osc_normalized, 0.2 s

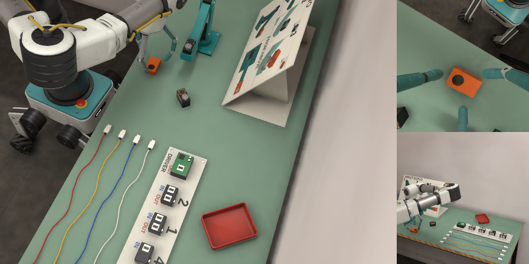R 412 -46 42, 0 0 -100, -9 100 0, 68, tips 0 -40 199, 35 20 199, -35 20 200. Camera 846 -807 1095, -17 49 -86, 90 42 6

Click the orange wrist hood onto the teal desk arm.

[0.007, -0.011, -0.025, 0.000, 0.000, 0.000, 0.26, 0.000, 0.020, 0.000, -0.013, -0.006, 0.000, 0.013, -0.013, 0.000]
